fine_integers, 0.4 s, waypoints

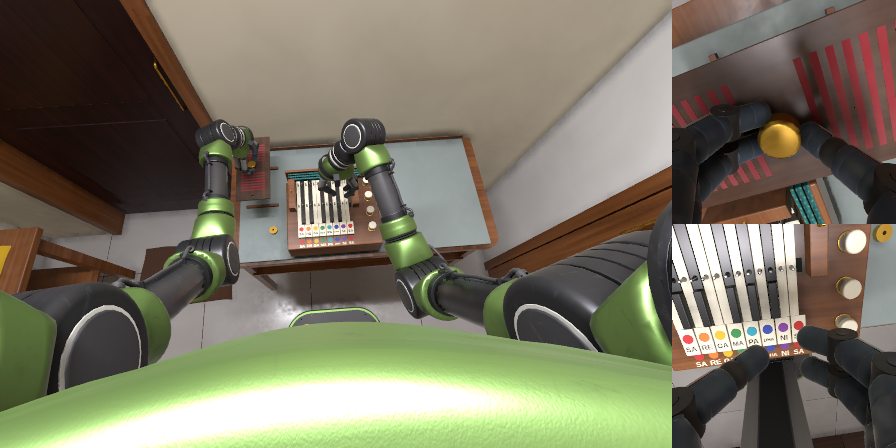R 485 -45 271, -6 -9 -99, 1 -100 9, 19, tips 0 -19 145, 12 17 147, -12 18 147. L 655 234 183, 0 0 -100, 91 -42 0, 18, tips 0 17 144, 12 -17 146, -12 -18 146. Base. Camera 91 -3 1031, 36 -3 -93, -8 -100 0
48478,-4496,27079,30471,42,-888,1885,0,-1856,14542,1152,1715,14653,-1151,1764,14663,65513,23364,18310,26488,16871,-13,1782,0,1747,14434,1152,-1699,14583,-1152,-1790,14584,0,0,0

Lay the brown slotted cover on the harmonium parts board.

48516,-4425,19101,30473,41,-881,1918,0,-1852,14560,1151,1750,14700,-1151,1742,14714,65539,23368,10350,26488,16874,-26,365,0,122,13816,1152,-222,13995,-1152,-114,13900,-11,16,3
